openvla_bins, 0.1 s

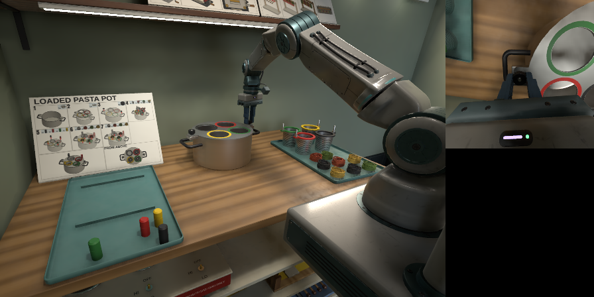R 118 -125 1046, -2 93 38, -76 23 -61, 24. Base. Camera 1308, 2 -92 -38

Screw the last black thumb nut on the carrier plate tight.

128 128 129 128 153 139 43 128 128 128
